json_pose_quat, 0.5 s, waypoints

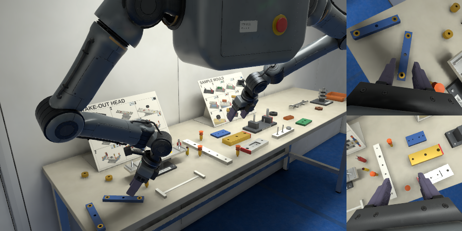R 341 -305 195, 53 0 -85, 0 -100 0, 66. L 234 243 55, 28 46 -84, 86 -52 0, 41. Base. Camera -584 478 618, 85 -42 -33, -45 -89 -3
{"right": {"position": [0.341, -0.305, 0.195], "rotation": [0.000, 0.962, 0.000, 0.273], "gripper": 0.066}, "left": {"position": [0.234, 0.243, 0.055], "rotation": [0.136, -0.836, -0.472, -0.244], "gripper": 0.041}, "base": [0.000, 0.000, 0.000]}

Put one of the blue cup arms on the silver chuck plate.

{"left": {"position": [0.237, 0.247, 0.020], "rotation": [0.134, -0.838, -0.473, -0.237]}}
